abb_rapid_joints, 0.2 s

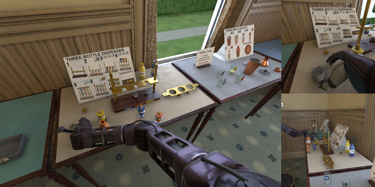R joints 52 1 -84 71 -2 -66 140, 584 136 42, 43 54 -72, 78 -62 0, 56, tips 12 5 104, 20 74 106, 5 73 105, -8 33 56, -17 32 50. Torso joints 649. Base. Head -23 43. Camera 127 -34 615, 67 -28 -68, -39 -92 0
MoveAbsJ [52.3,0.9,-83.5,70.5,-2.2,-65.9,139.8], vmax, fine, tool0;
g_MoveTo 55.9;
Set_thumb [12.5,5.0,104.5];
Set_index [19.9,73.7,105.6];
Set_middle [5.1,73.4,105.0];
Set_ring [-8.5,33.3,55.6];
Set_little [-17.5,32.5,49.7];
Set_torso [648.8];
Set_base [0.0,0.0,0.0];
Set_head [-22.8,43.1];

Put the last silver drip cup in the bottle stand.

MoveAbsJ [51.7,-3.9,-83.6,60.0,-3.8,-60.2,140.8], vmax, fine, tool0;
g_MoveTo 56.0;
Set_thumb [12.6,4.6,104.4];
Set_index [19.9,74.2,105.6];
Set_middle [5.0,73.7,105.0];
Set_ring [-8.5,33.3,55.4];
Set_little [-17.2,32.4,49.7];
